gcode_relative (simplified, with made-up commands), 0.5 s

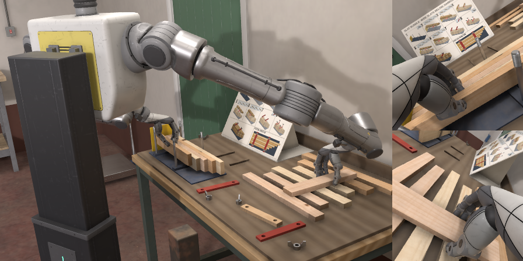R 515 -547 48, -9 5 -99, 53 85 0, 54, tips 13 16 134, 25 86 136, 6 86 135, -12 87 132. L 514 102 94, 10 -22 -97, -82 53 -21, 12, tips 16 -37 134, 25 -66 135, 6 -65 135, -12 -64 131. Base. Camera -906 -996 716, 79 54 -31, 54 -84 -8

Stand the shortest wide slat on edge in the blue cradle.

T1 M100 (middle) 0.1 -0.1 1.1
T2 G91 G1 X-1.2 Y1.0 Z-2.7 A-3.6 B-6.5 C0.1 S0.0
T2 M100 (index) -0.1 1.0 -0.8
T2 M100 (middle) 0.4 1.3 -0.6
